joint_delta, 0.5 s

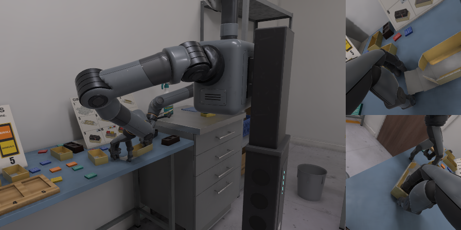R joints 51 50 -71 102 94 -47 -48, 486 -41 819, -1 3 -100, -10 99 3, 0, tips 17 40 122, 24 56 123, 6 54 124, -14 43 57. L joints 56 62 -100 121 10 -65 111, 488 144 817, 2 0 -100, -99 -14 -2, 57, tips 17 -10 124, 27 -83 125, 6 -83 125, -13 -40 67. Torso joints 688. Base. Camera -266 852 1229, 54 -81 -21, -83 -55 -2

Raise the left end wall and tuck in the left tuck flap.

Rt501510497i500495498m500496498r500500500 L500500500500500499500488t501493500i500507500m500507500r500500499 B500500500
